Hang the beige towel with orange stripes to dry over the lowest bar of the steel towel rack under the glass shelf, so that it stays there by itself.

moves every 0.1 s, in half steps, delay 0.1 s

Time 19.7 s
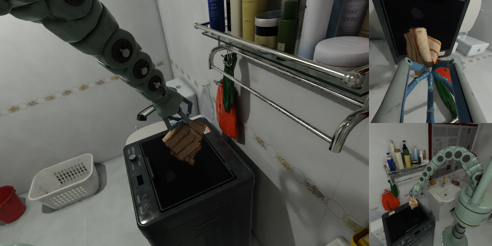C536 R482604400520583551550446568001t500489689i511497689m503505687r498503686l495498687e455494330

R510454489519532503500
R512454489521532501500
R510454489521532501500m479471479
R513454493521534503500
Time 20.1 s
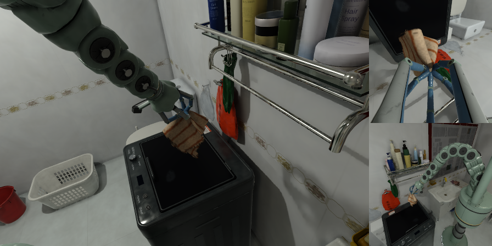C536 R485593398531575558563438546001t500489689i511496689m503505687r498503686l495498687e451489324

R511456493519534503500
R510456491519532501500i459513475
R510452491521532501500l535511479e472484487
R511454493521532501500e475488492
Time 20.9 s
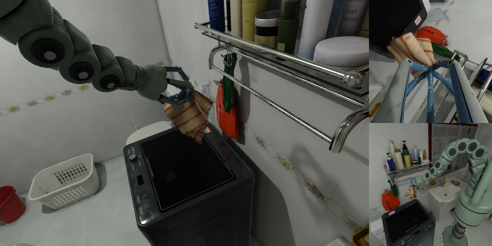C536 R491573395557558559575434493001t500490689i512496690m503505687r498503686l495498687e439484321

R508472498521528486500e468518521
R508474500520528482500
R509476502520528480500i457514474
R507478502520528480500
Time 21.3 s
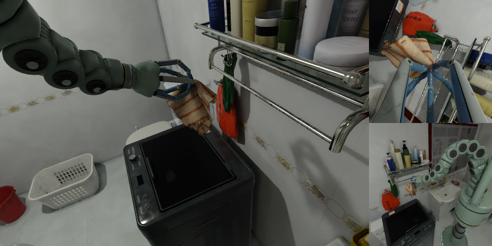C536 R494566394573543553564430468000t500490689i512496690m504505687r498503686l495498687e433488326

R507480502522528480500
R507478504521528478500
R507478504521528478500
R509480504521528478500
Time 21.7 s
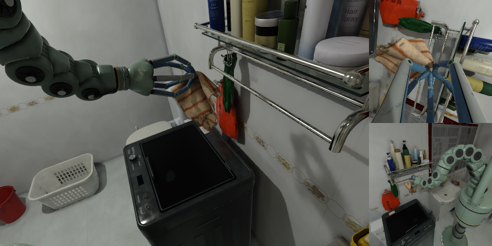C536 R497560394587526542546429447000t500491689i512496690m504505687r498503686l495498687e426497335

R510478506521528478500e447554553
R510480506519528479500e442556554
R506478509522526480500e452558554
R500500500500500500500e500500500
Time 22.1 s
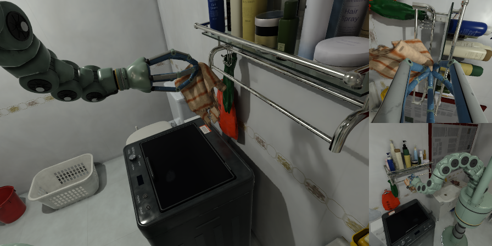C536 R500554394596508525524433430000t500491688i513496690m504505687r498503686l495498687e416507345

hold
hold
hold
hold
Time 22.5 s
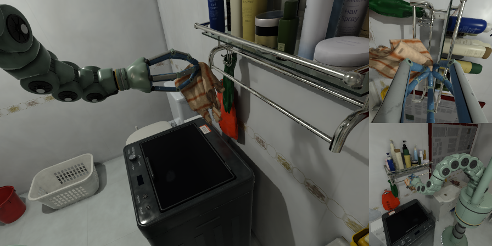C536 R500555393596510527527432432000t500491688i513496690m504505687r498503686l495498687e418504343

hold
hold
hold
hold
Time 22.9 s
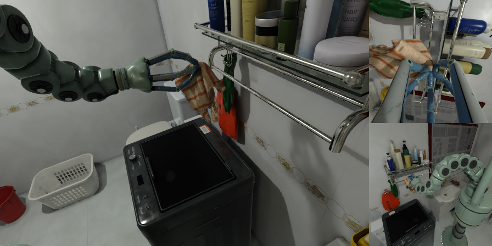C536 R500555394596510527527432432000t500491688i513496690m504505687r498503686l495498687e418505343

hold
hold
hold
hold
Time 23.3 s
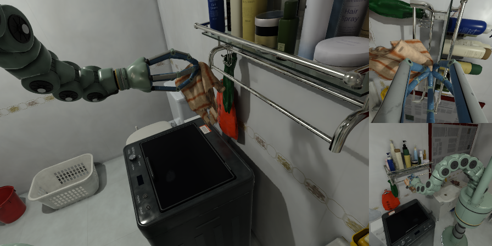C536 R500555394596510527527432432000t500491688i513496690m504505687r498503686l495498687e418505343

hold
hold
hold
hold
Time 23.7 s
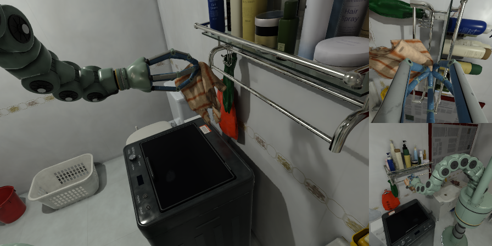C536 R500555394596510527527432432000t500491688i513496690m504505687r498503686l495498687e418504343

hold
hold
hold
hold
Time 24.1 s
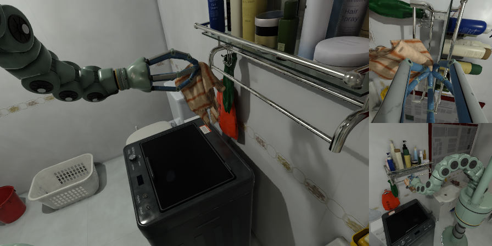C536 R500555394596510527527432432000t500491688i513496690m504505687r498503686l495498687e418504343

hold
hold
hold
hold
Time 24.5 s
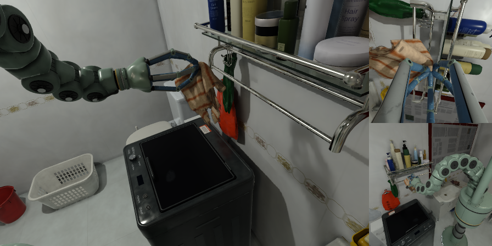C536 R500555394596510527527432432000t500491688i513496690m504505687r498503686l495498687e418504343

hold
hold
hold
hold
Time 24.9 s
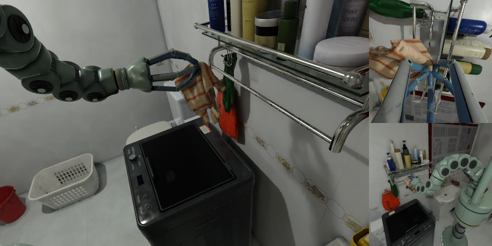C536 R500555394596510527527432432000t500491688i513496690m504505687r498503686l495498687e418505343

hold
hold
hold
hold
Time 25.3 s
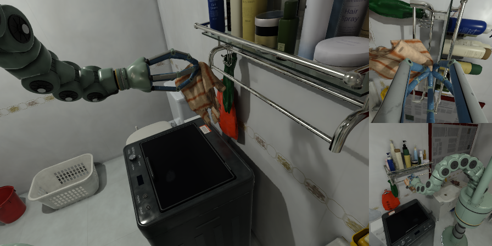C536 R500555394596510527527432432000t500491688i513496690m504505687r498503686l495498687e418504343

hold
hold
hold
hold
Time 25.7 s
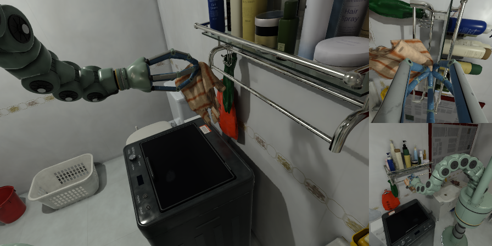C536 R500555394596510527527432432000t500491688i513496690m504505687r498503686l495498687e418504343

hold
hold
hold
hold
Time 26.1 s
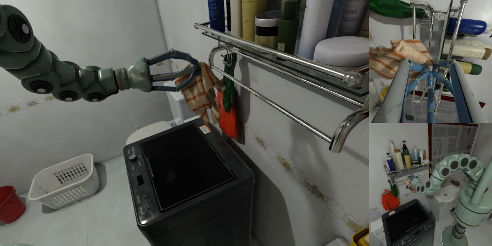C536 R500555394596510527527432432000t500491688i513496690m504505687r498503686l495498687e418505343

hold
hold
hold
hold
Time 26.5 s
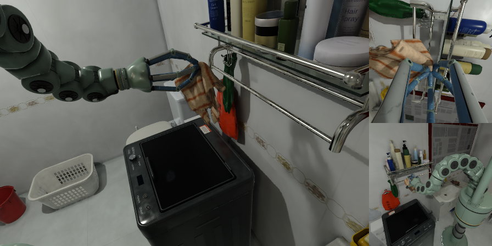C536 R500555394596510527527432432000t500491688i513496690m504505687r498503686l495498687e418504343

hold
hold
hold
hold
hold
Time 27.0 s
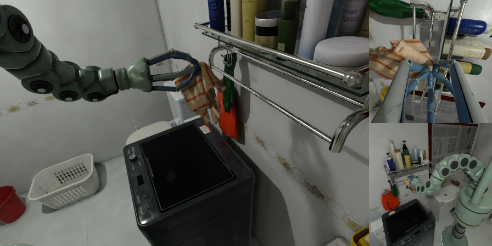C536 R500555394596510527527432432000t500491688i513496690m504505687r498503686l495498687e418505343

hold
hold
hold
hold
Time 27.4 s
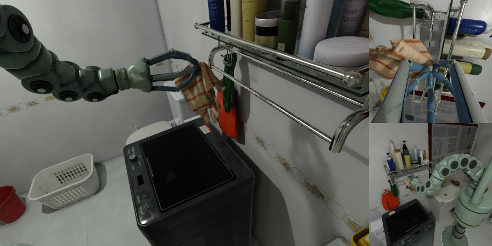C536 R500555394596510527527432432000t500491688i513496690m504505687r498503686l495498687e418504343

hold
hold
hold
hold
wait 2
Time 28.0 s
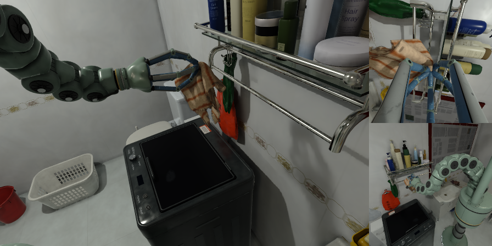C536 R500555394596510527527432432000t500491688i513496690m504505687r498503686l495498687e418504343

hold
hold
R505496503505500497500
R512492505510502491500
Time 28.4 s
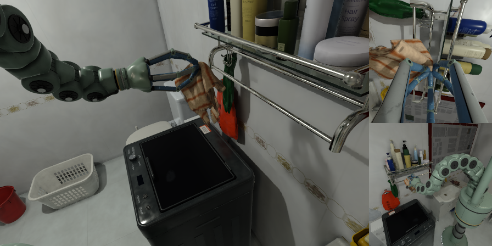C536 R500555394596510527526432432000t500491688i513496690m504505687r498503686l495498687e418505343

R519486510517502485500
R526482512522504480500
R531480515525504477500
R535476516527504475500
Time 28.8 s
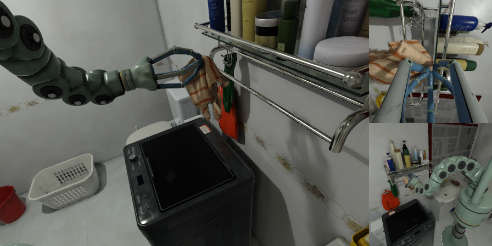C536 R505551396597495525517439423000t500492688i513496691m504505687r498503686l495498687e420513348

R537482515525504475500
R535488516523504476500t500527486
R533498516517506477500
R533502516513508480500
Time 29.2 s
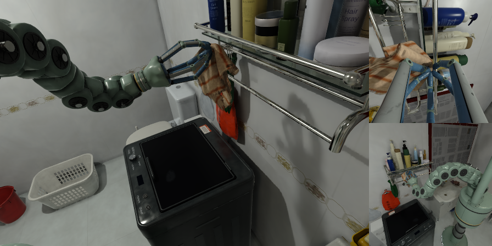C536 R512546399595475519504452413000t500492688i513496691m504505687r498503686l494498687e424528355

R531512515509510485500
R528512513506512490500
R523514511503514495500
R517516508500512498500m478470479
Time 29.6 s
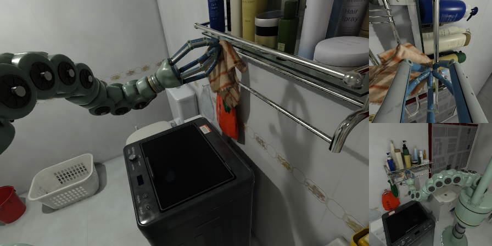C536 R519547401594466507491458410000t500492688i513496691m504505687r498503686l494498687e428542360

R510512508498508499500
R507510504498506500500
hold
hold
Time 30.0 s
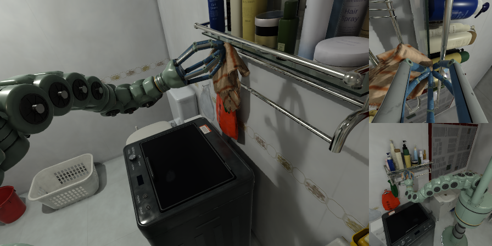C536 R521549402594466501485457411000t500492688i513496691m504505687r498503686l494498687e428548362

R500500500500498498500
hold
hold
hold
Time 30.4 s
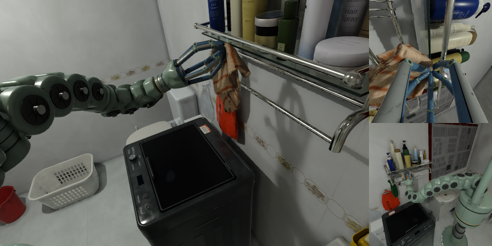C536 R521549402594465502486457411000t500492688i513496691m504505687r498503686l494498687e428548362

hold
hold
hold
hold
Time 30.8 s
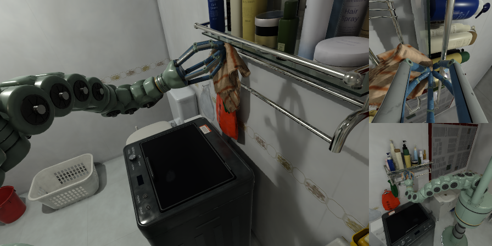C536 R521549402594465502486457411000t500492688i513496691m504505687r498503686l494498687e428548362

hold
hold
hold
R502504501500504500500
R505510503500506502500
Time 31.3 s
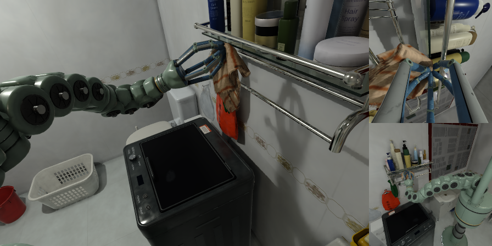C536 R521549402594465501485457411000t500492688i513496691m504505687r498503686l494498687e428549362

R507514504500508502500
R509516504499508502500
R507518504499510502500
R507522504497508505500
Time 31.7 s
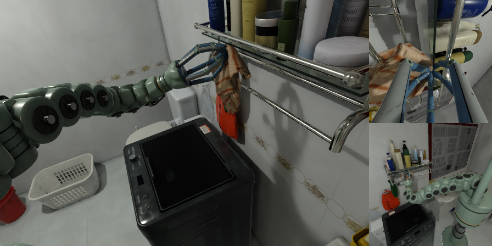C536 R523553402594468496481456412000t500492688i513496691m504505687r498503686l494498687e429558364

R509520504495504512500
R511518503491502521500
R514514505489500528500
R517514508488498532500
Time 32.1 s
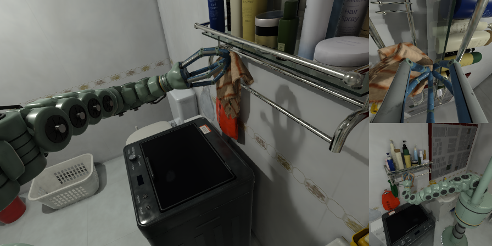C536 R525557403597478493483450415000t500492688i513496691m504505687r498503686l494498687e430554364

R518510508491496531500
R520512505490496527500
R520508507492498525500t500528485
R521508509492498525500
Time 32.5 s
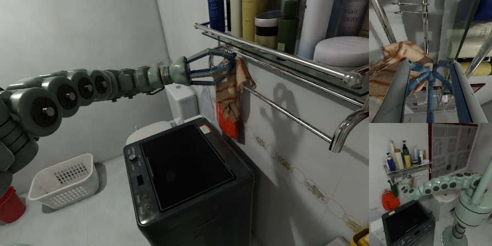C536 R529561405600498496495441419000t500492688i513496691m504505687r498502686l494498687e432541364

R520508507493496522500
R520508505493496520500
R518506506494496518500
R514504507495498514500i456514473l536512478
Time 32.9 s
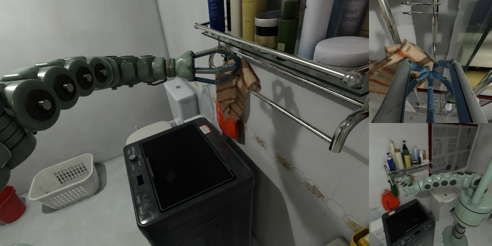C536 R533564406599513497506437422000t500492688i513496691m504505687r498502686l494498687e436535363

R507502502498498507500
hold
hold
hold
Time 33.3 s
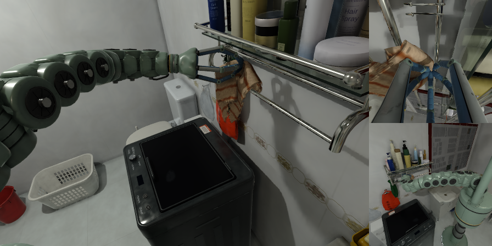C536 R535565407598517498510436423000t500492689i512496690m504505687r498502686l494498687e437534363

hold
hold
Rm478470478
hold
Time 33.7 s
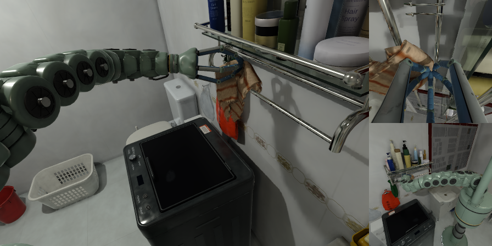C536 R535565407598517498510436423000t500492689i512496690m504505687r498502686l494498687e437534363

hold
hold
hold
hold
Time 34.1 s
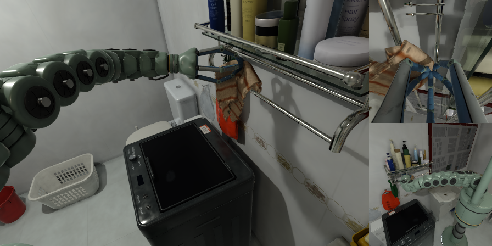C536 R535565407598517498510436423000t500492689i512496690m504505687r498502686l494498687e437534363

hold
hold
hold
hold
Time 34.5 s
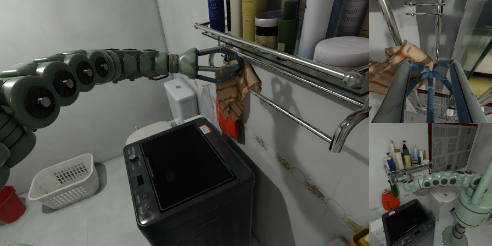C536 R535565407598517498510436423000t500492689i512496690m504505687r498502686l494498687e437534363

hold
hold
hold
hold
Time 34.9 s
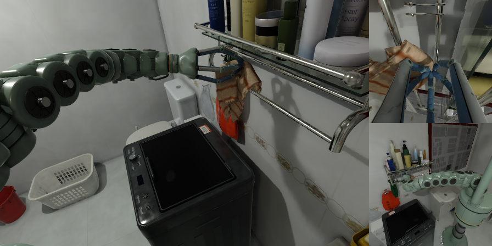C536 R535565407598517498510436423000t500492689i512496690m504505687r498502686l494498687e437534363

hold
hold
hold
hold
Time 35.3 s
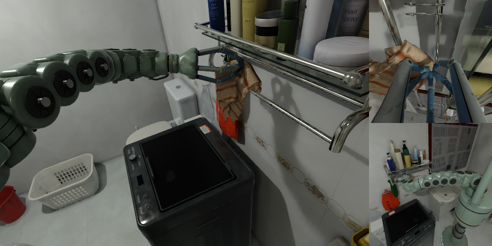C536 R535565407598517498510436423000t500492689i512496690m504505687r498502686l494498687e437534363

hold
hold
hold
hold
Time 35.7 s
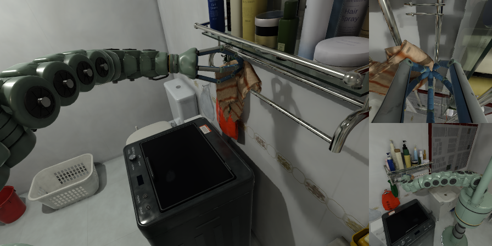C536 R535565407598517498510436423000t500492689i512496690m504505687r498502686l494498687e437534363

R500498500508502498500
R500496498515502494500
R499494496524502490500
R499494494530502486500
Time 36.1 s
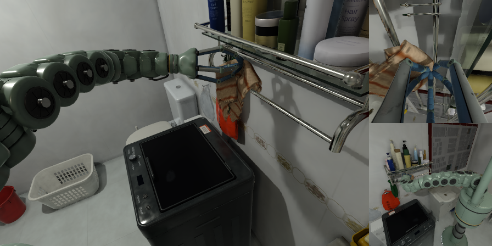C536 R534564407599515499508442419000t500492688i513496691m504505687r498502686l494498687e436534363

R500492494533504485500
R500494494533504485500
R499494496533504485500
R499492496535504485500r520472479
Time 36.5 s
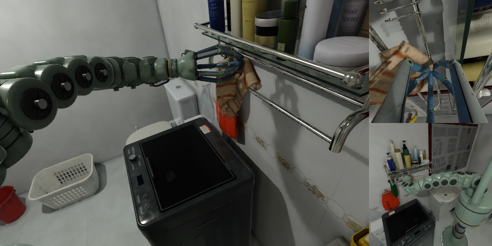C536 R534562405600504499501463407000t500492688i513496691m504505687r498502686l494498687e435539363

R499492496535504485500e484550502
R499494496534502487500i455515472
R499498496534500487500
R501498498536500489500
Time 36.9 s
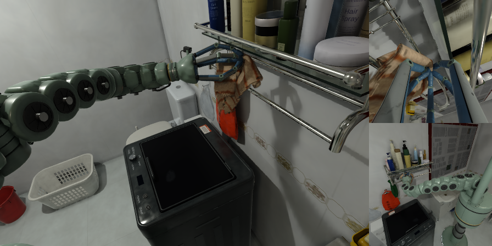C536 R534560404600495497496487401000t500493688i513496691m504505687r498502686l494498687e433547363

R503498497537500491500
R500500498537498491500t500524488i458514476m480473482r518475483l532511482e500528500
R501498498537496491500t500520490i462512479m483476485r516478486l528509485e501516498
R505498497537496491500t500522489i460513477m481474483r517477484l531510483e506516500
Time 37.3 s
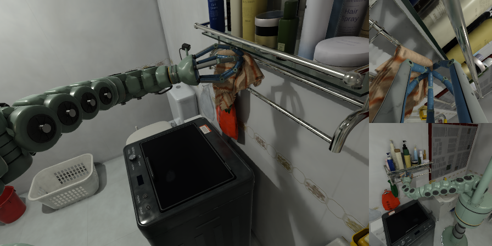C536 R534559403599490495497515401000t500494688i514496691m504505687r498502686l494498687e432553363

R501498498537498491500t500515493i468510484m486481489r512484490l522507489e509516502
R503498495535498491500t500516493r512483490l523508489
R503496497527498493500t500512494i471509486m488484491r510487492l519506491e506512500
R501500498519500495500t500511495i473509487m489485492r509488493l518506492
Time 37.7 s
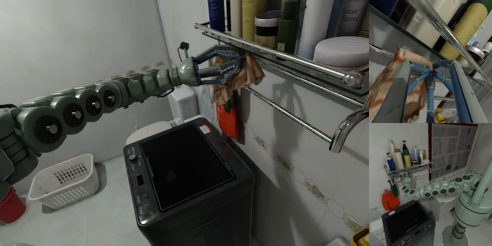C536 R535559403599485494501540408000t500494689i515495692m504506688r498502687l494498688e434556363

R502500500512500499500
Rt500510496i475508488m490487493r508490494l516505493
Rt500512495i473509487m489485492r509488493l518506492
Rt500515493i468510484m486481489r512484490l523507489
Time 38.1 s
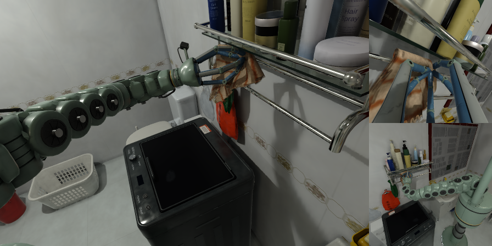C536 R535558402599484493501546411000t500494689i515495692m504506688r498503687l493498688e434557363

Rt500519491i463512481m483477486r515480488l527509486
Rt500520490i461513479m482475484r516478486l529510484
R500500500498500500500t500523488i458514476m480473481r518476483l533511481
R502502500490500502500t500526486i454515472m478469478r520472479l537512478
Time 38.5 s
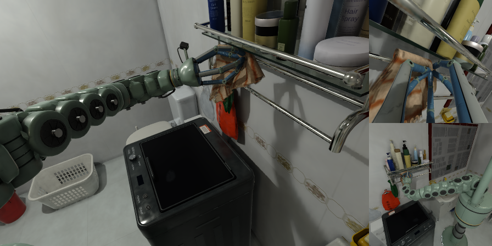C536 R535559403599484493501545411000t500494689i514495692m504505688r499501687l494498688e434557363

R500502500483500506500t500528484i451516469m476467475r521471477l539513475
R500502500473502509500r519474479
R502502501468502512500i452516470r519474480
R502504501464500513500
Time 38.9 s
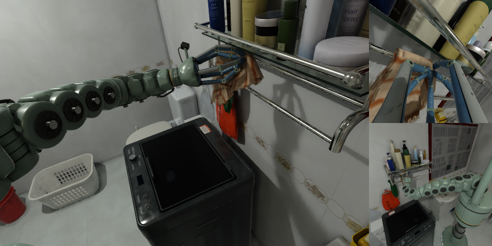C536 R535559403599489495499528404000t500493689i514496692m503505688r501499685l494498688e434550363

R500502502464500513500
R501504504465500515500
R503502505465502515500t500525487i458514475m480472481r515479485l534511481
R503504503464500513500t500517492i468510483m486481488r509487492l524508488
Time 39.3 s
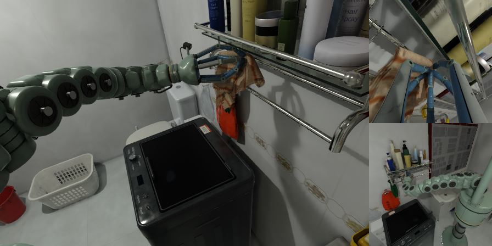C536 R535561404600498497497502400000t500493689i513496692m504505688r501499685l494498688e436542363

R501506504464498513500t500512495i475508489m490487493r505493497l516505493
R499504502464496511500t500512495
R500504502464496511500l517506492
R500504502464496511500m489485492l518506492
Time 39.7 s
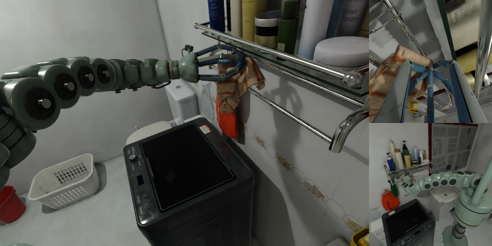C536 R535562404600506498500475403000t500492690i514495693m504506689r501499686l493498689e437536363

R499506502464496511500
R499506502464496511500t500514494
R500504502466496511500r506492495
R500502502471498509500
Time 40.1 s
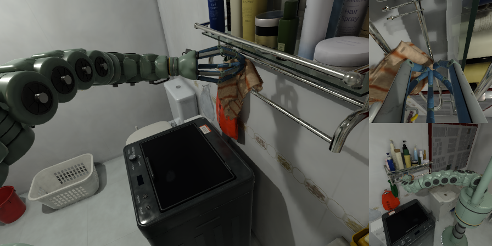C536 R535564405599514499506451413000t500491690i514495693m504506689r501499686l493498689e437532362

R500502502481498505500
hold
Ri474508488
R500500500498500500500
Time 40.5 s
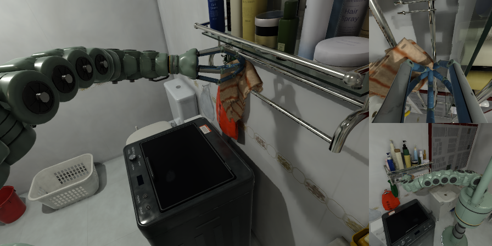C536 R535564405599516498508444418000t500491690i514495693m504506689r501499686l493498689e438532362

R500500500
R500500500500500500500
hold
hold
